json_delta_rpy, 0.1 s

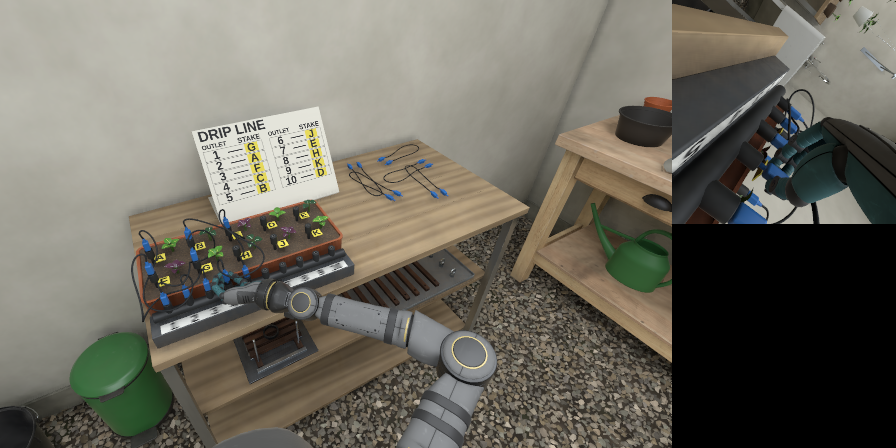R 589 110 937, 98 16 -11, -16 99 5, 7, tips 11 29 104, 20 48 106, 4 49 105. Base. Camera -22 106 1544, 71 -32 -63, -40 -91 0

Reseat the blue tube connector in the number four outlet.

{"arm": {"position": {"x": 0.1, "y": -0.6, "z": 1.6}, "grip": 0.00}}
